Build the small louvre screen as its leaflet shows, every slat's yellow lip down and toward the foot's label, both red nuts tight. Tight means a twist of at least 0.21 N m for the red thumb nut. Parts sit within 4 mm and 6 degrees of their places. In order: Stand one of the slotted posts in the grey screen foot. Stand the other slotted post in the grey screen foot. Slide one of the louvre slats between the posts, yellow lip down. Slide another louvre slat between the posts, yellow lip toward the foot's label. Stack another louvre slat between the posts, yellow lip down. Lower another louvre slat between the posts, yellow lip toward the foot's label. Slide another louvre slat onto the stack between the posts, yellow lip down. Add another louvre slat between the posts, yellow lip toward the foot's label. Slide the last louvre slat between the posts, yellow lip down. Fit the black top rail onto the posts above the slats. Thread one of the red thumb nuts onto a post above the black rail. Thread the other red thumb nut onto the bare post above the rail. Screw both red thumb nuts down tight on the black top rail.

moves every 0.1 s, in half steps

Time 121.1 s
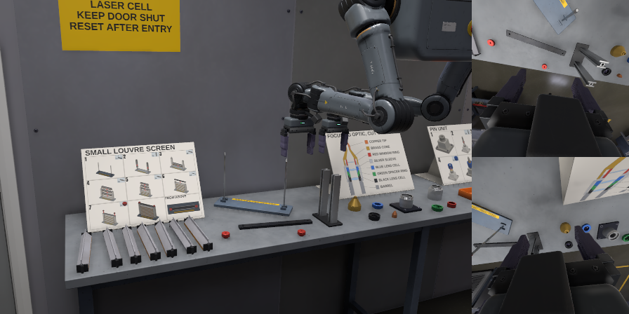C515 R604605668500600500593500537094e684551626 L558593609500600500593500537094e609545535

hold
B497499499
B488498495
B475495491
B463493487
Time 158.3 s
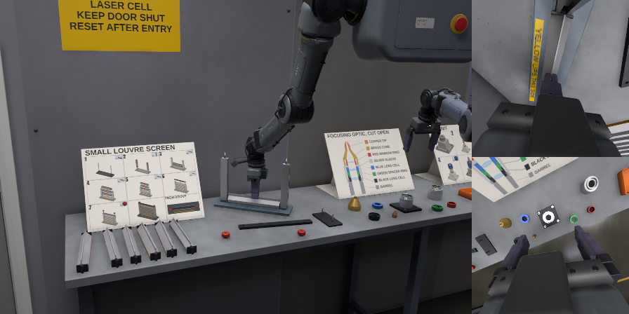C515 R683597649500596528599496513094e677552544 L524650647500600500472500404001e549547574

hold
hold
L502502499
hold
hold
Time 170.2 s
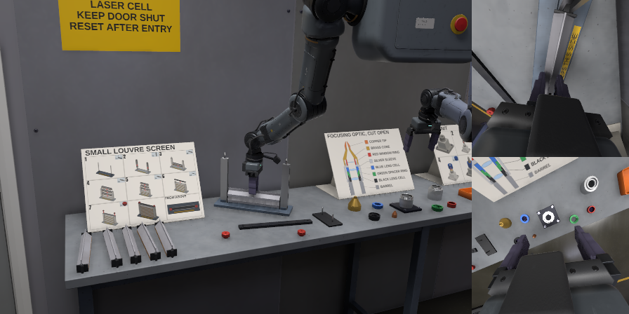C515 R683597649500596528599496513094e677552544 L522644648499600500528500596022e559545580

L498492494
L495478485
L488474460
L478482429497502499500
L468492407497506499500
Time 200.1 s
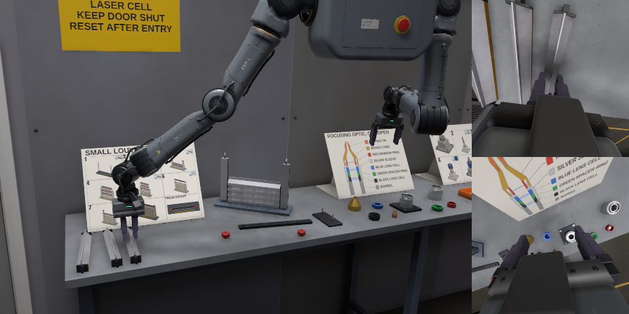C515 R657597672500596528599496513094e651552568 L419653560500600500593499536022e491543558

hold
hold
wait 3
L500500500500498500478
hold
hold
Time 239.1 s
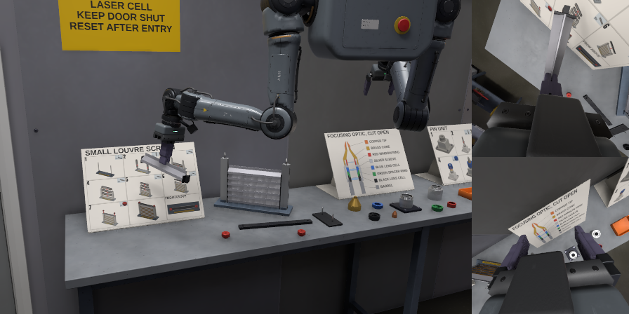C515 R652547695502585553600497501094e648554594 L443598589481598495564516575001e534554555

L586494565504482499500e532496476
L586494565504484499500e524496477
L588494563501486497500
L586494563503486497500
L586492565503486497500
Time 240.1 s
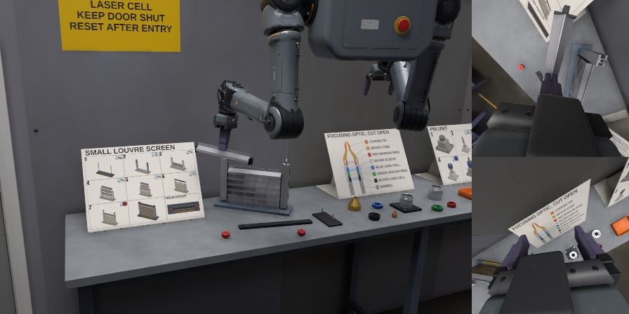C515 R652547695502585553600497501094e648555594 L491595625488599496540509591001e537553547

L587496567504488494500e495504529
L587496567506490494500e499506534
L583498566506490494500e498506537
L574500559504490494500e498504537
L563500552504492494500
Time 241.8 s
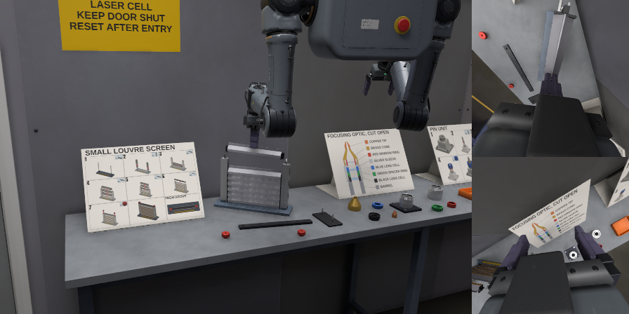C515 R652547695502585553600498501094e648554594 L521597648495600501528500596001e534555558

L503530497
L504524499
L504520499
L502520499499500496500
L500526500498500494500
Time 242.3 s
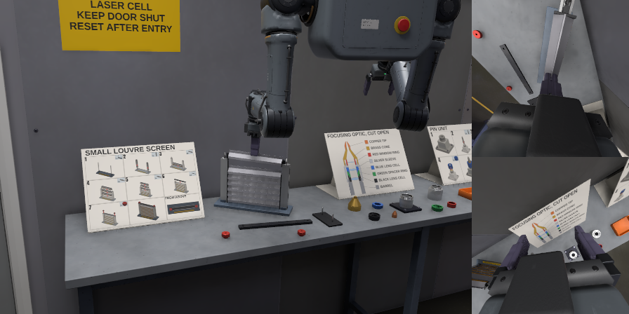C515 R652547695502585553600498501094e648554594 L522605647496600500528501596001e534555557

L502532499500500494500
L502534499500500494500
L502530499
L502520499
L502510499
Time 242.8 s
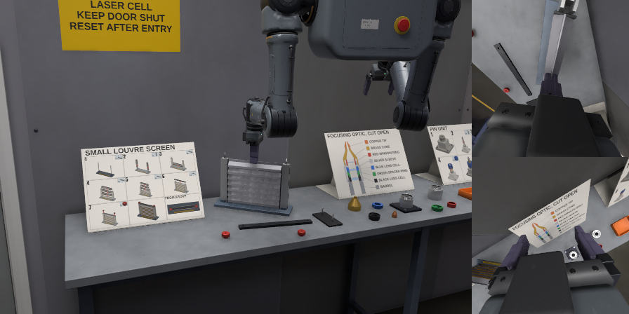C515 R652547695502585553600498501094e648554594 L522613648500600500528500596001e535555558

hold
hold
hold
L502502499498500501540
L502502499498500501540
L502502499500500500540
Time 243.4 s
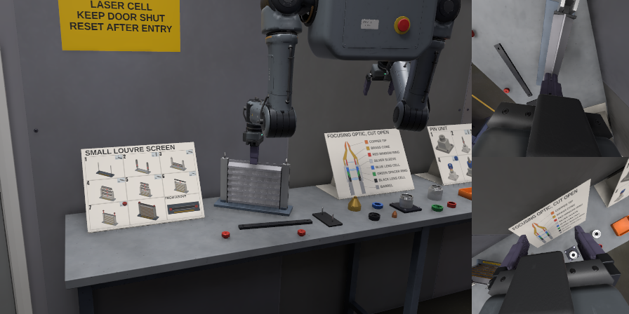C515 R652547695502585553600498501094e648554594 L522614648499600500528501596001e535555558

L501502497499500498540
L501500497499500498540
L502500499500500500540
L501500502500500500532
hold
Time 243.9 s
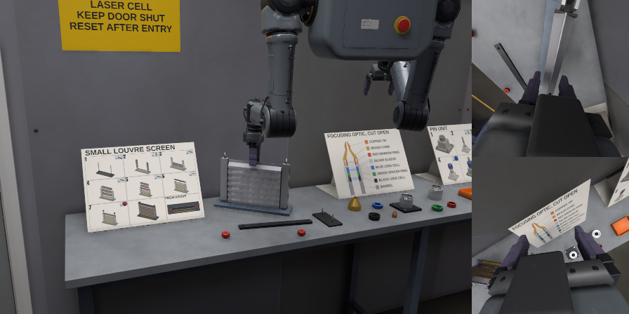C515 R652547695502585553600498501094e648554594 L522614647499600500528501596041e535555558

hold
hold
L497490497
L497472492
L493472468
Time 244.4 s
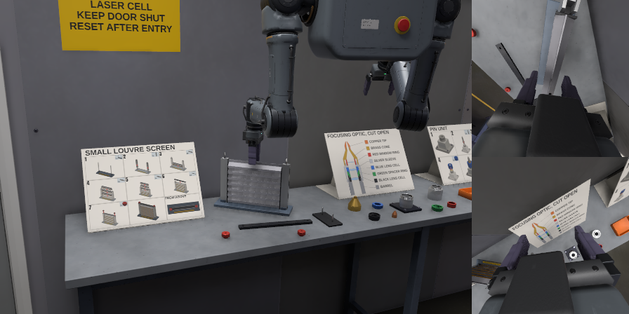C515 R652547695502585553600498501094e648554594 L522611647500600500528501596050e536555558

L485488433500498500500
L488508405500494500500
L501524400500490500500
L522542412500484500500
L543556428500476500500
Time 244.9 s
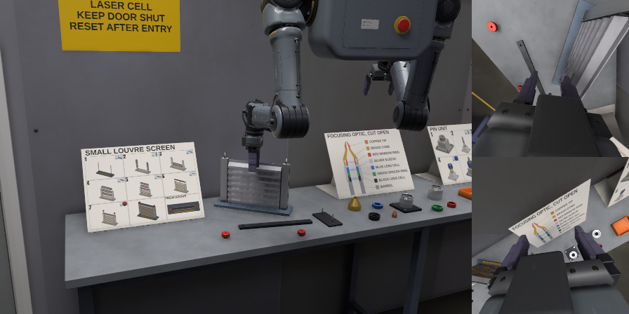C515 R652547695502585553600498501094e647554594 L522614624500600500521500598050e540550536

L559564445500472500500
L571568460500472500500
L575568467500470500500
L575568472502470499500e468500500
L572566475502472499500
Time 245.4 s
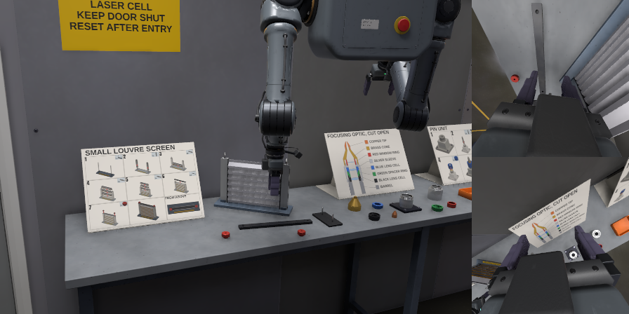C515 R652547695502585553600497501094e648554594 L541633613500600500493500600050e529547529

L562558478500476500500
L551544482500482500500
L532526489500488500500
L515514495500492500500
L508506497
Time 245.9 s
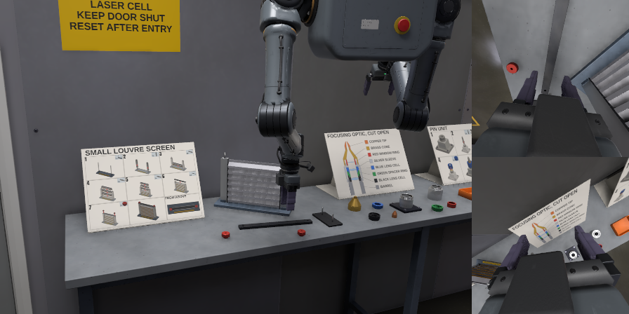C515 R652547695502585553600497501094e648554594 L552643609499600500477500597050e530548531

L504502499
hold
L500500500
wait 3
L500520500
L500542500
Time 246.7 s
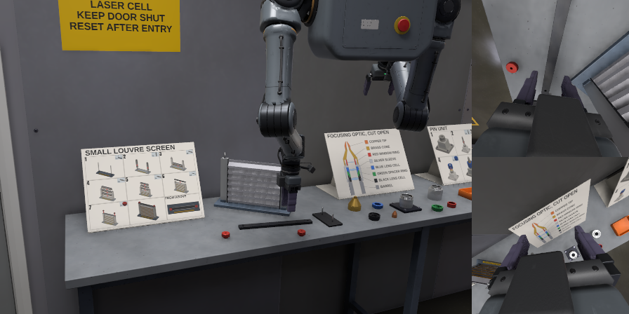C515 R652547695502585553600498501094e648554594 L553645609499600500477500597050e531549532

L501558502
L501562502
L500550500
L500534500501502497500
L500518500
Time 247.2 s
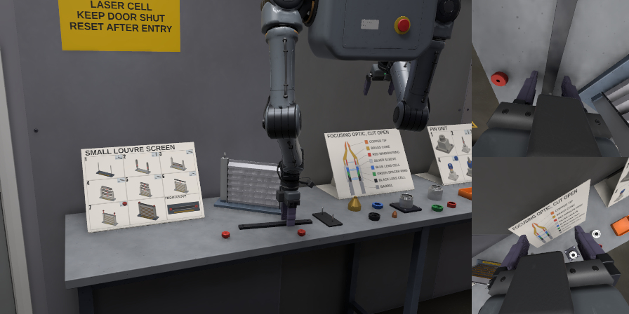C515 R652547695502585553600497501094e648554594 L553659609500600500478500597050e536551538

L500504500500500500500
hold
L500500500
L499500498500500500462
L500500500
hold
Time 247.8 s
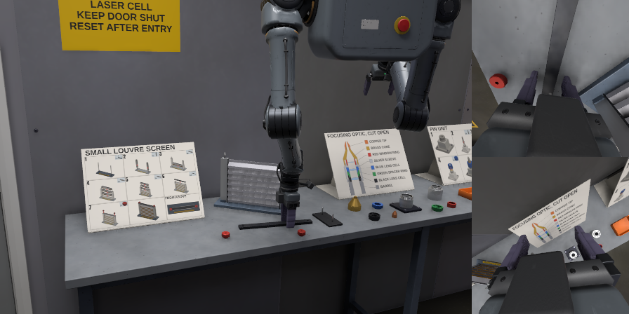C515 R652547695502585553600497501094e648554594 L553660609500600500478500597050e536551538

hold
hold
hold
L500496500
L500480500e488496489
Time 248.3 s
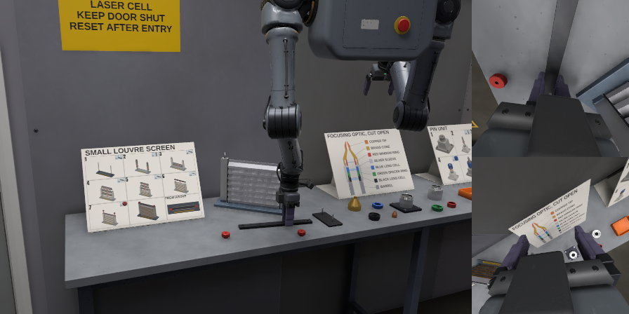C515 R652547695502585553600498501094e648555594 L553660609500600500478500597023e536551538

L498458501
L492430507500504500500
L488406515500508500500
L484394520500510500500
L483394523498512501500
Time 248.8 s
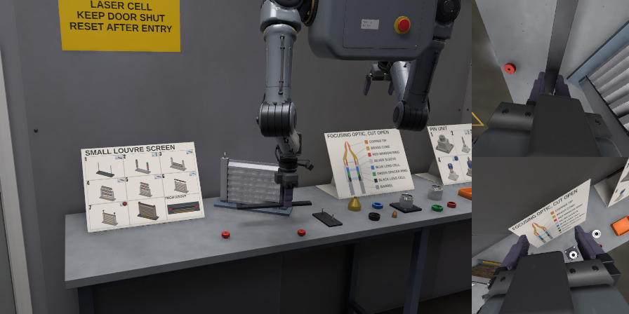C515 R652547695502585553600498501094e647554594 L551639612501600501482499598023e530548531

L480398526498514501500
L478400533500516500500
L471402540500520500500
L465408546501524502500
L458420557501528502500
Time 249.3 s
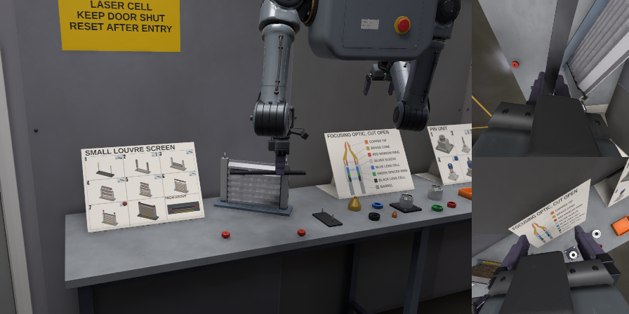C515 R652547695502585553600498501094e648554594 L544614620501600500497500600023e527548532

L452432563498532501500
L454452563498532501500
L458470557500528500500e528516556
L471490538500518500500e520510538
L484502520501510502500e507504521
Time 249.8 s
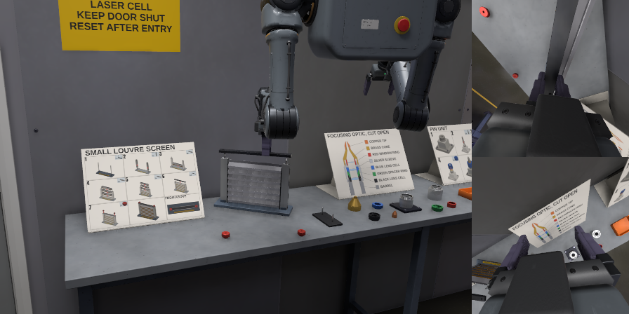C515 R652547695502585553600497501094e648554594 L532601636501600500526500597023e535553545

L493506509501506502500e496502508
L495504504e497502503
Le498500501
hold
hold
hold
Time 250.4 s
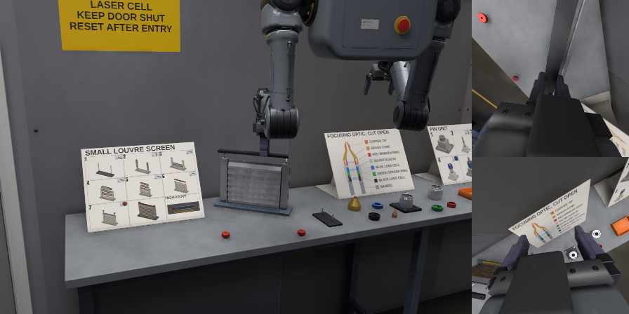C515 R652547695502585553600497501094e648554594 L531602637501600500528500596023e535553547

L500498500
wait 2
L504500511
L507498525
L507498533
L509500531
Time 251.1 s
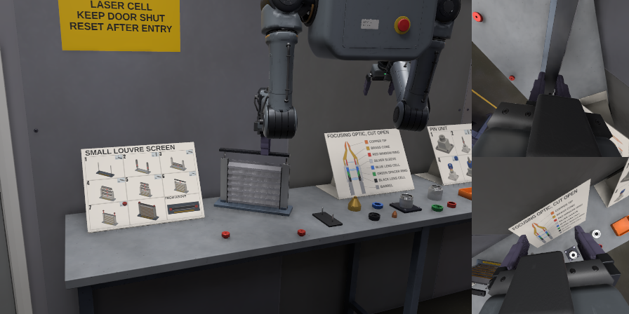C515 R652547695502585553600497501094e648554594 L533602642500600500528500596023e534554551

L507502521
L504506511
L499508504
L500510500
L500510500
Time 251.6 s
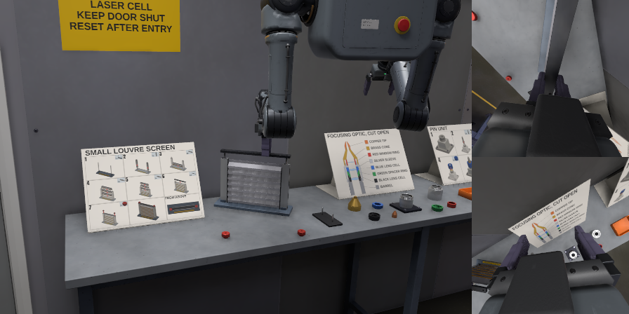C515 R652547695502585553600497501094e648554594 L533604645501600500528500596023e534554554

L500512500
L498520501
L500528500
L500526500
L499526498
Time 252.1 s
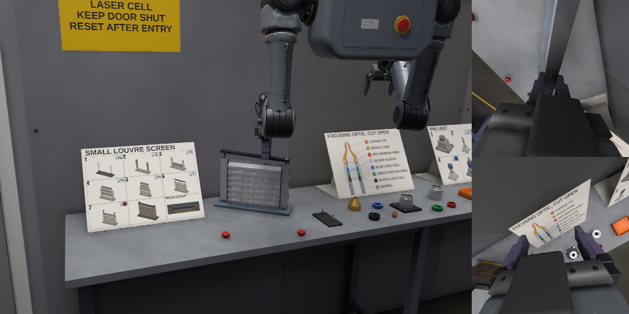C515 R652547695502585553600498501094e648554594 L533607645500600500528500596023e534554554

L499526498
L501524497
hold
hold
L501508497
L501496497
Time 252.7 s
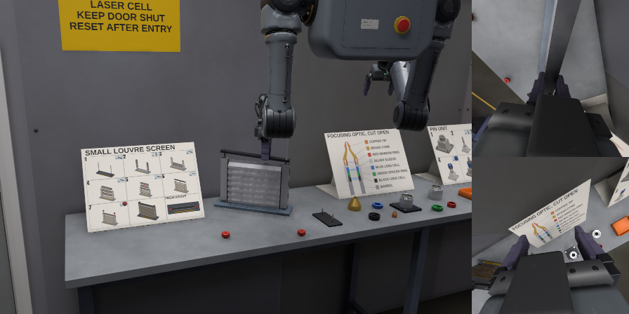C515 R652547695502585553600498501094e648554594 L533608645500600500528500596023e534554554

L502482499
L500468500
L499470503
L500480500
L500488500
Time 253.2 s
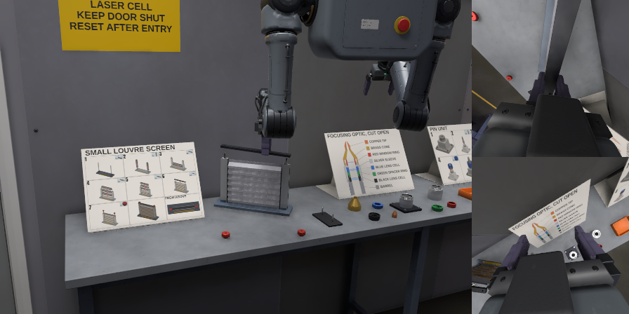C515 R652547695502585553600498501094e647554594 L533602645500600500528500596023e534554554

L500492500
hold
hold
hold
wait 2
L494502483499500498500
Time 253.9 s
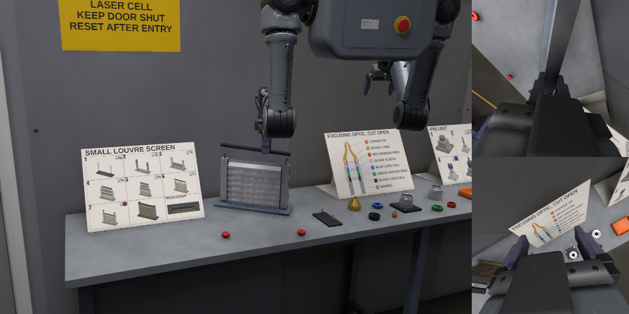C515 R652547695502585553600498501094e648554594 L533601644500600500528500596023e534554554

L491504467499500496500
L492504465499500496500
L493502475
L495500487499500498500
L497502492
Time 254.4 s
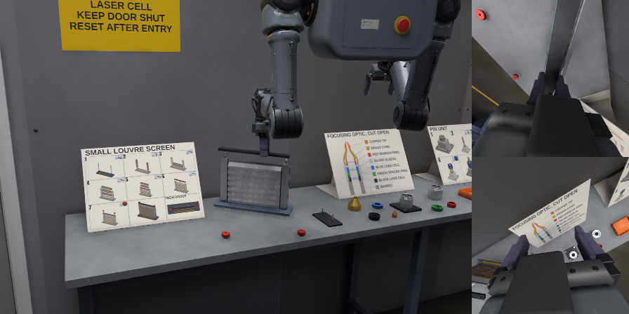C515 R652547695502585553600498501094e648554594 L531602637504600499528500596023e538553548

hold
hold
L498498501
hold
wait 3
L502500512
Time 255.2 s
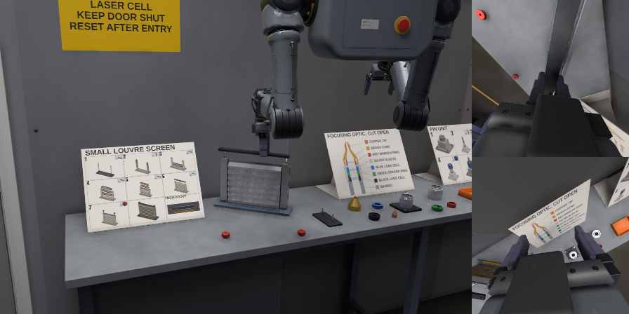C515 R652547695502585553600497501094e648554594 L531602637504600499528500596023e539553548

L507500525
L509500533499500498500
L507502532
L505506521
L502508512
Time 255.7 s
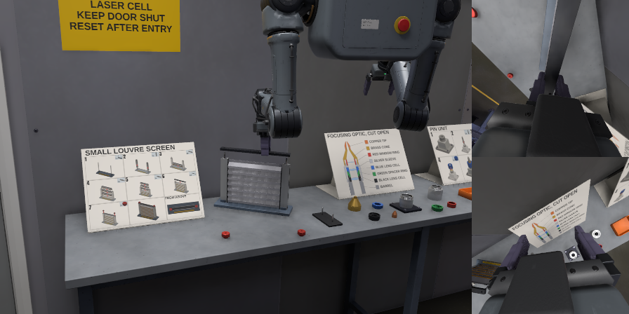C515 R652547695502585553600497501094e648554594 L533603644505600498528500596023e538554555

L501508502
L500508500
L500510500
L500512500
L500518500
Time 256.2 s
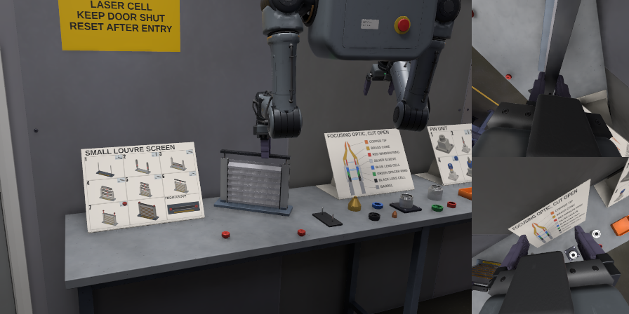C515 R652547695502585553600497501094e648554594 L533606645505600499528500596023e538554555

L500526500
L500524500
L500516500500500500500
L500508500
hold
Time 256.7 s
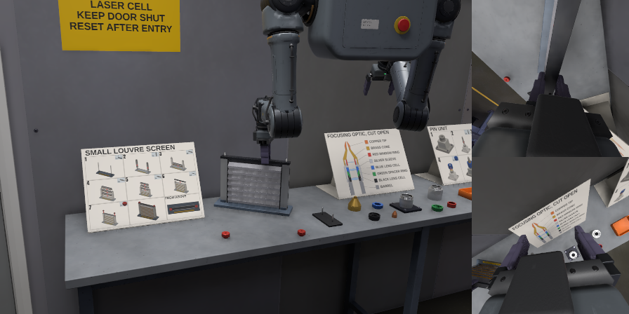C515 R652547695502585553600498501094e648554594 L533611645505600498529500596023e539554555

hold
L498500501500500500527
hold
hold
hold
hold
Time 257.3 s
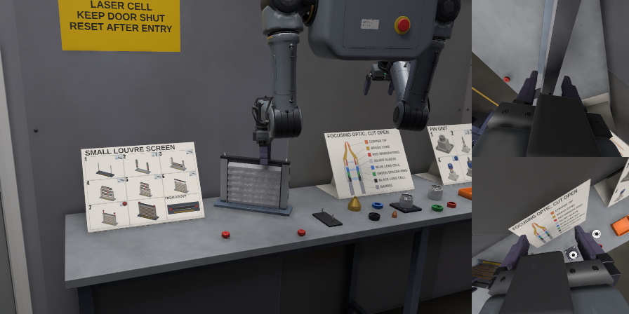C515 R652547695502585553600498501094e648554594 L533611645505600498529500596050e539554555

hold
R502510495 L500492500
R507528489497504499500 L500474500
R509554478495506498500 L494466489500506500500
R512580466490508495500 L483468476501518502500
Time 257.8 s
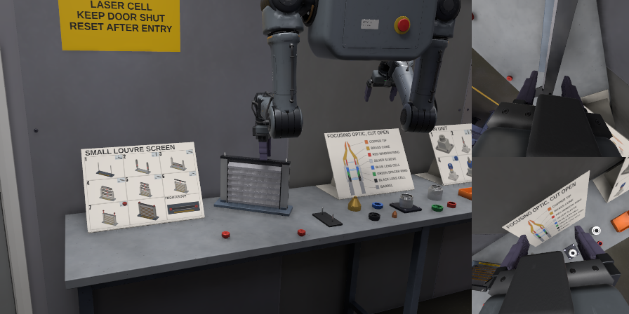C515 R654556692505586550600496497094e652555589 L532606644505600499532500595050e539554555

R508596457486504496500 L472480463501528502500
R505600454485498499500 L467494461501534502500
R500602451484492502500 L465502459501536502500
R499602449480486503500 L464504458501536502500
R502594451478486503500 L467510459501534502500
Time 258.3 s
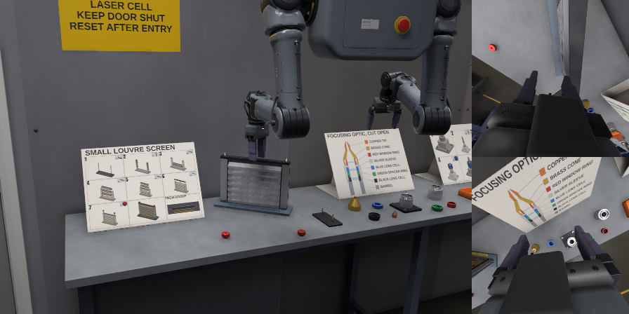C515 R655581680503593537600495503094e655553573 L524605633503600498558500581050e542552546

R503582454480488503500 L465522459501534502500
R508564461485490501500 L467534459501534502500
R508542474490492501500 L466548457501534502500
R504524488494496500500 L467558459501534502500
L465560459503534501500
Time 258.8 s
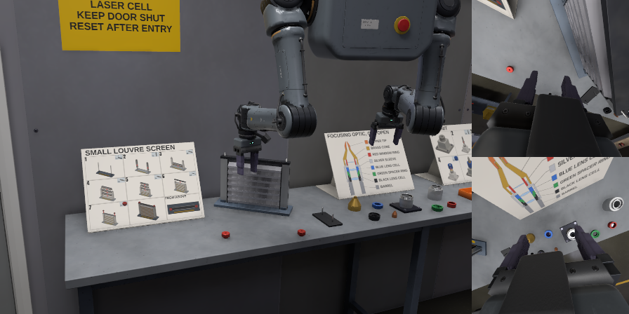C515 R656596671499597525599498512094e648552569 L514615622501600498581500558050e544550539

L468554463503532501500
L474548467503528501500
L479536476503522501500
L486524484501514502500
L493512492500508500500
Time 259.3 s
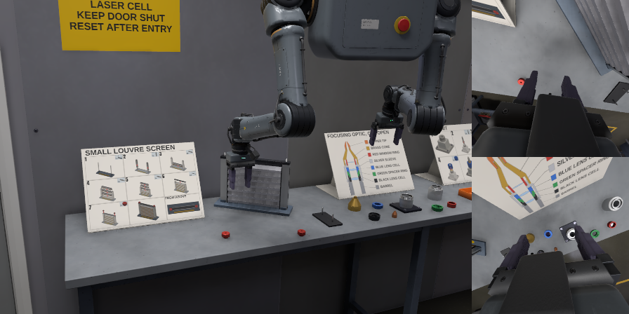C515 R656596671499597525599498511094e649552569 L508627614500600500593500537050e542549535

R500500500 L497504497
hold
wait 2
L500500500
B500500501
B499500509
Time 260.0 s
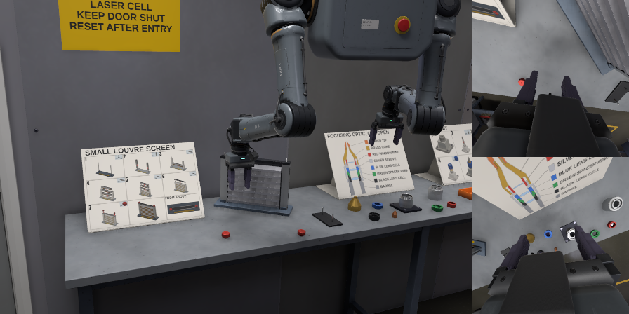C515 R656596672499597525599498512094e649552569 L507627613500600500593500537050e543549535

B499500524
B499500541
B499501554
B499501562
B498501566
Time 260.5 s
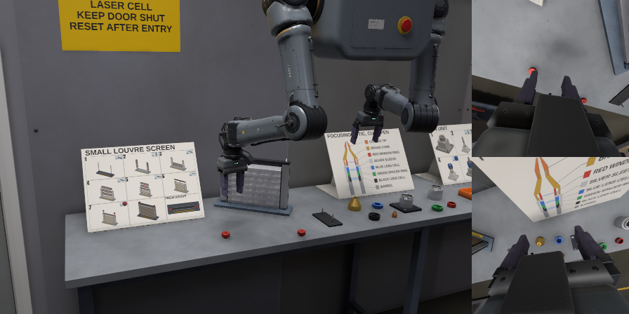C515 R638597679495597525596498527094e648552577 L501627598500600500586500551050e548549526

B498501564
B499501557
B499501545
B499500530
B500500513
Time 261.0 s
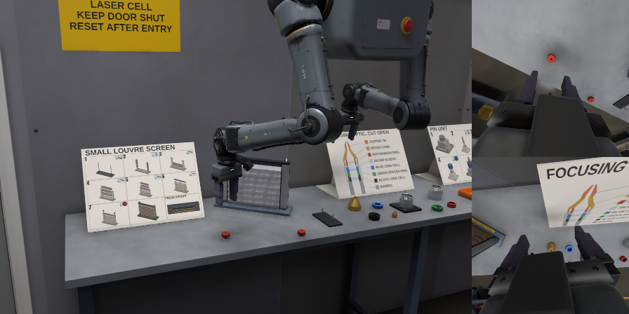C515 R615597684491597523589498546094e645552586 L496627578500600500574500567050e557549517

hold
hold
hold
hold
hold
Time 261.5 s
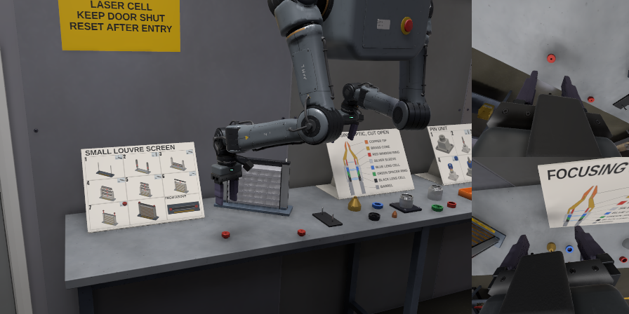C515 R615597684490597523589498546094e644552586 L496627578500600500575500567050e557549517

L500506500500494500500
L500516500500486500500
L500526502500476500500
L500532502500468500500
L500536502500464500500
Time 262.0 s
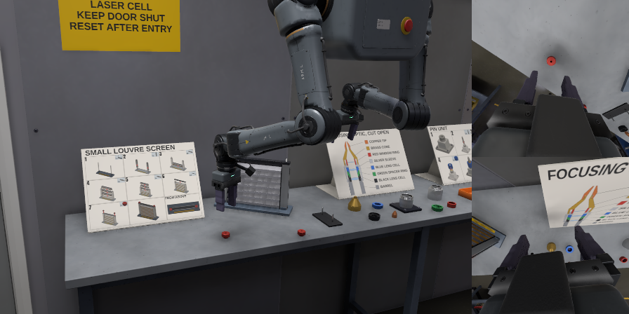C515 R615596684490597523589498546094e644552586 L496634578500600500559500581050e556550517

L500538502500462500500
L502538502500464500500
L502536502500464502500
L500532502500468502500
L500528500500472500500
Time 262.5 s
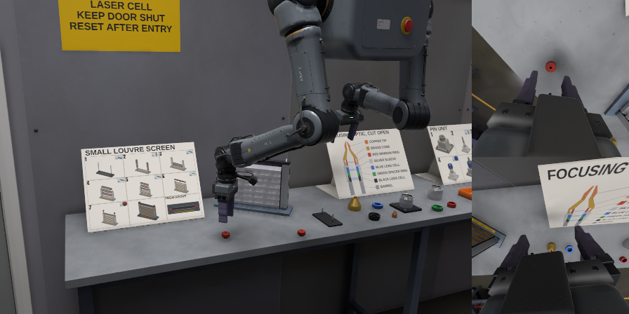C515 R615597684490597523589498546094e644552586 L496643579500600500532500595050e555551521

L500520500500480500500
L500512500500490500500
L500504500500496500500
L500502500500498500500
hold
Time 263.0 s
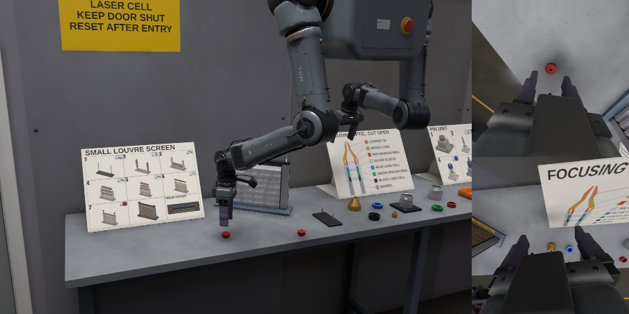C515 R615597684490597523589498546094e644552586 L496646579500600500522500598050e555551523

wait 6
L498500502
hold
hold
hold
L500518500
